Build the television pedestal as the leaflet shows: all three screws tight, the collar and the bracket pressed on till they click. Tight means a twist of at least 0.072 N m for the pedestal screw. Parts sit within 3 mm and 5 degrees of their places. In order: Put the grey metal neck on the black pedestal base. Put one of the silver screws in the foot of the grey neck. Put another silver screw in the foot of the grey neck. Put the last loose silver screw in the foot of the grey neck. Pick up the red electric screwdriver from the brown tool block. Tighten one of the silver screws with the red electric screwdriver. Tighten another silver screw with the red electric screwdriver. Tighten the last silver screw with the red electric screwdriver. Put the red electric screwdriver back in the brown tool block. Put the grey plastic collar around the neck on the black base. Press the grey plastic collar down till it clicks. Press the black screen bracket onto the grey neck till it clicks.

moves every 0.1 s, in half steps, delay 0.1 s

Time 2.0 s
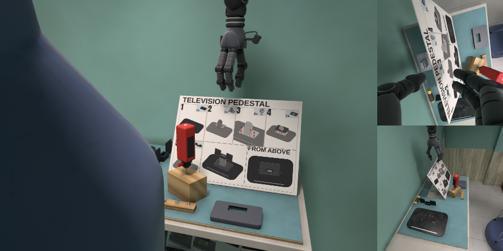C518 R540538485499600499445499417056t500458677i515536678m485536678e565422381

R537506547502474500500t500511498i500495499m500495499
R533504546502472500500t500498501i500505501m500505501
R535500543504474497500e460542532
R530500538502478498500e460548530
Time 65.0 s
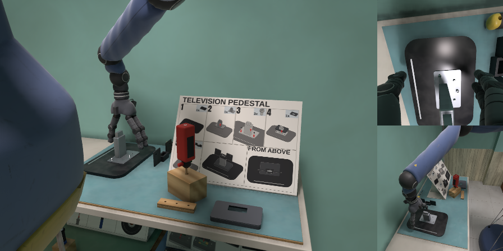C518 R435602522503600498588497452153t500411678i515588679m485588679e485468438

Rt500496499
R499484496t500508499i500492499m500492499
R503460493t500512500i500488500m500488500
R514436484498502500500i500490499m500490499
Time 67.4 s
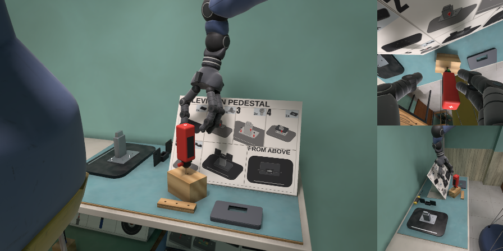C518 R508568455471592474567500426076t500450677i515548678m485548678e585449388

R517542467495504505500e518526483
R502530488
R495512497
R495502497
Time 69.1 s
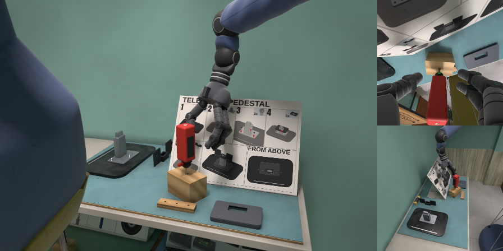C518 R507576448468591472565500424076t500450677i515548678m485548678e588454385

R456512462
R458512466
R466510475
R480504485
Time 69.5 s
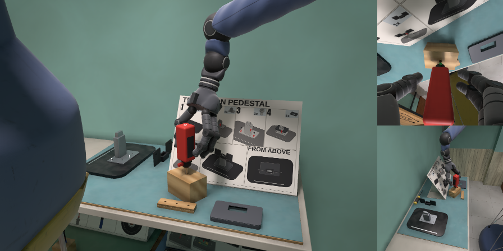C518 R498579441468591472565500424076t500450677i515548678m485548678e588457385

hold
hold
hold
hold
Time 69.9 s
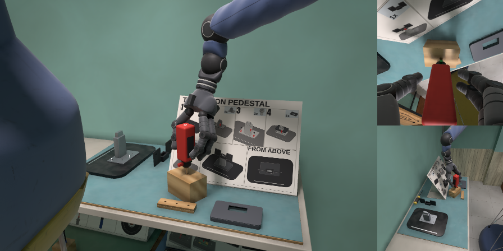C518 R498579441468591472565500424076t500450677i515548678m485548678e588458385

R496498499t500504500i500496500m500496500
R496500499t500512500i500488500m500488500
Rt500512500i500488500m500488500
Rt500512500i500488500m500488500
Rt500512500i500488500m500488500
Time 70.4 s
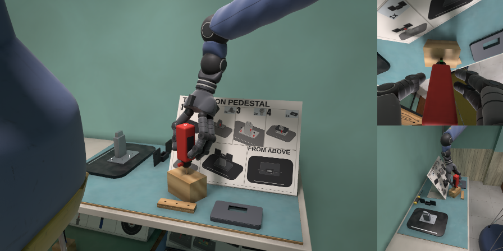C518 R498579441468591472565500424055t500461677i515538678m485538678e588458385

Rt500512500i500488500m500488500
Rt500503500i500498500m500498500
R497492496t500509497i500494498m500494498
R495472497t500518492i500487495m500487495
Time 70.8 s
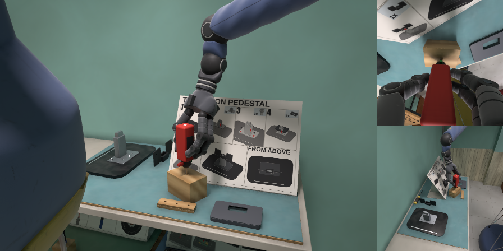C518 R498579441468591472565500424040t500468677i515530679m485530679e588458385

R494446499t500525490i500481494m500482494e499470496
R496422499t500523491
R496412499t500524491i500480494m500480494
R498422498
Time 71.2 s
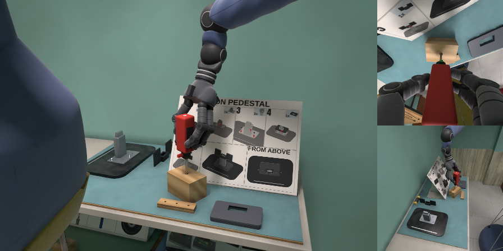C518 R497567440468591473565500424036t500471676i515529678m485529678e590450383

R498440500
R498466500m500481494
hold
hold
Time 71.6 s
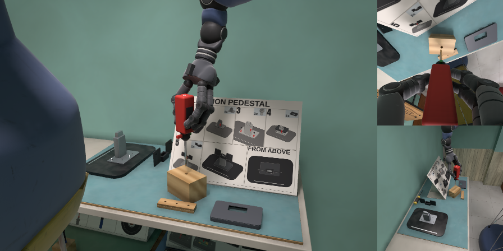C518 R497557441468591473565500424036t500471676i515529678m485529678e590447382

R498496498
hold
hold
hold
R499496496
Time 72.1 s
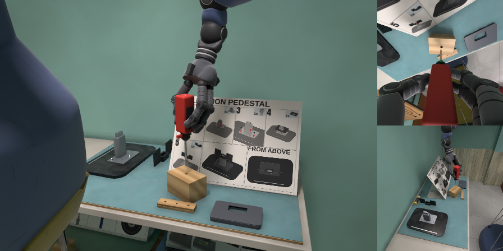C518 R497557441468591472565500424036t500471676i515529678m485529678e590447382

hold
hold
hold
R483496521500504498500
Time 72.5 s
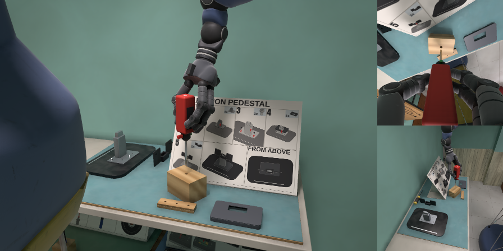C518 R498557441468591472565500424036t500471676i515529678m485529678e590447381

R468496545500508498500
R452496568500512500500e457500551
R444496583500514500500
R443496592500514500500
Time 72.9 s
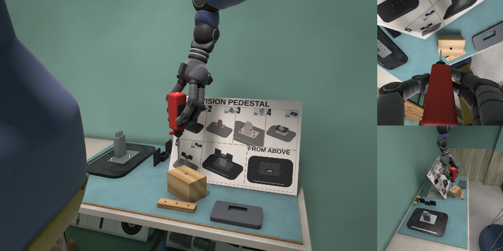C518 R489558454466590474559499419036t500471676i515529678m485529678e581447392

R445496591500514500500
R447496589502516500500
R447498589502516500500
R445498591502516500500
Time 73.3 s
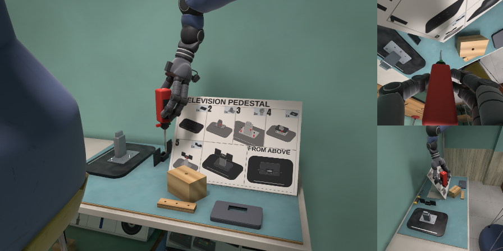C518 R477558475463590477550498413036t500471676i515529678m485529678e568450405

R443498592502516500500
R443498590504516499500e431512551
R443496588504516499500e427512550
R440496586502516500500e419514551
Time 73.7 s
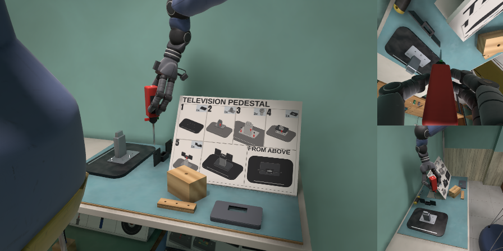C518 R465558495461590482540498408036t500471676i515529678m485529678e552452417

R436500583502516500500e416520549
R427500576502516500500e418518545
R419498569502516500500
R416500559504514499500
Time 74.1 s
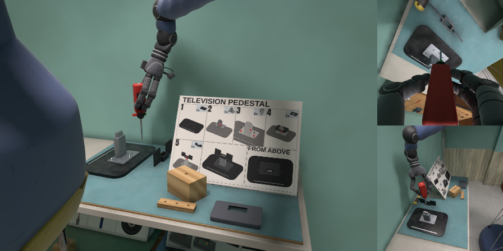C518 R450559512459590485529498404036t500471676i515529678m485529678e533455427

R419508551504514499500
R436528534502512500500
R458542518502508500500
R479546507
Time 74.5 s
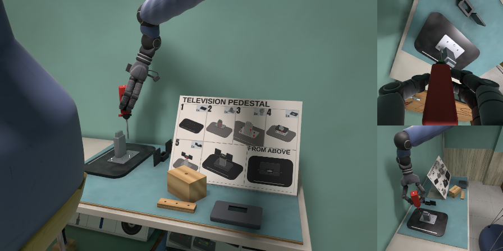C518 R436566521458590489522498402036t500471676i515529678m485529678e520461432

R490542502502502500500
R496524499
R497508496
R499498494
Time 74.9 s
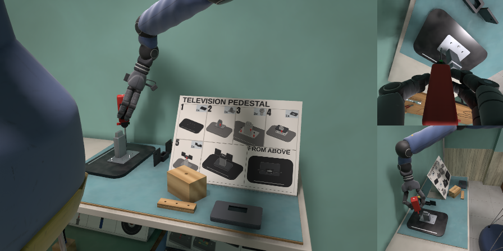C518 R435572521458590490521499402036t500471676i515529678m485529678e519465433

R499498494
hold
hold
hold
R496504499500500502500
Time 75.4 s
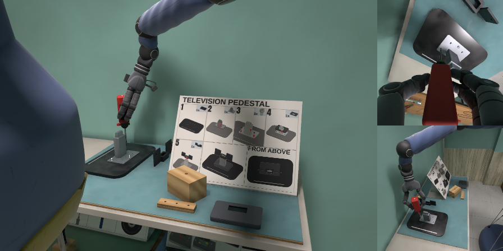C518 R435573521458590490521499402036t500471676i515529678m485529678e520465432

R493512497
R495514497500500502500
R496510499
R497508496
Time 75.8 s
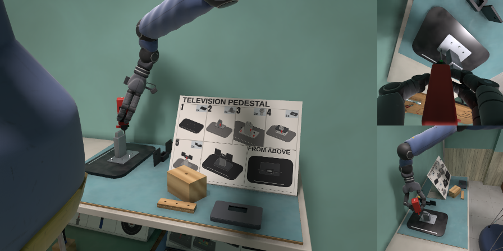C518 R435575521457590490521499402036t500471676i515529678m485529677e519468432

hold
R495506497
hold
hold
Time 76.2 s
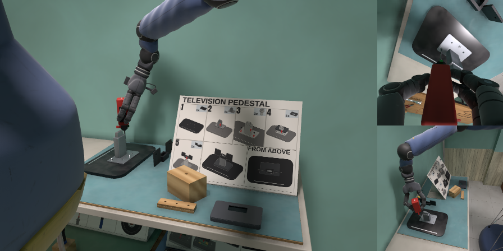C518 R434575521457590490521499402036t500471676i515529677m485529677e519468433

R497506496
hold
hold
R499506496
